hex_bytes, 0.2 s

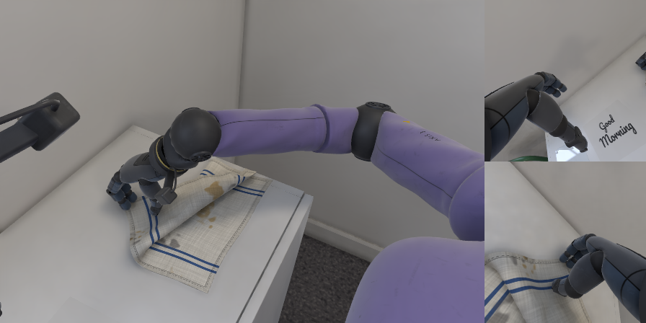R -142 509 431, -1 100 0, -94 -1 35, 33, tips 17 16 105, 26 65 106, 7 65 106. L -199 247 141, 0 100 0, 90 0 -44, 83, tips 17 11 104, 26 -92 107, 7 -92 107. Camera 1324, 4 68 73, 100 -6 0

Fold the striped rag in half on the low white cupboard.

80180780080C7FF803B197FF8327FF8007BC7FE8007BF8017FF800800800800800000800800800800800800800800800
